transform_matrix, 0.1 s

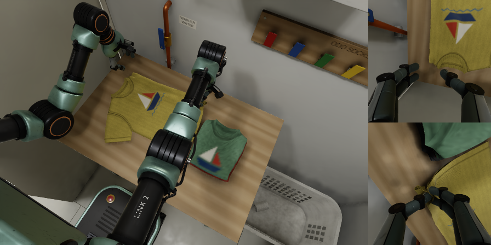R 645 -154 866, -13 0 -99, -93 34 12, 0, tips 0 -5 142, 12 6 144, -12 8 145. L 630 162 933, 25 -6 -97, -97 -4 -24, 41, tips 0 30 146, 12 -29 147, -12 -29 147. Base. Camera 242 -287 1608, 36 18 -91, 48 -88 2
right matrix: -0.340 -0.932 -0.125 0.645 -0.939 0.343 -0.003 -0.154 0.046 0.116 -0.992 0.866; gripper: 0.000; thumb: 0.000 -0.005 0.142; index: 0.012 0.006 0.144; middle: -0.012 0.008 0.145
left matrix: 0.025 -0.969 0.246 0.630 -0.997 -0.040 -0.058 0.162 0.066 -0.244 -0.968 0.933; gripper: 0.041; thumb: 0.000 0.030 0.146; index: 0.012 -0.029 0.147; middle: -0.012 -0.029 0.147
base: 0.000 0.000 0.000

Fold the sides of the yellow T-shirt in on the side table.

right matrix: -0.335 -0.934 -0.120 0.646 -0.941 0.338 -0.004 -0.154 0.044 0.112 -0.993 0.866; gripper: 0.001; thumb: 0.000 -0.011 0.144; index: 0.012 0.010 0.145; middle: -0.012 0.010 0.146
left matrix: 0.025 -0.969 0.244 0.629 -0.997 -0.041 -0.059 0.162 0.067 -0.242 -0.968 0.933; thumb: 0.000 0.029 0.146; index: 0.012 -0.028 0.147
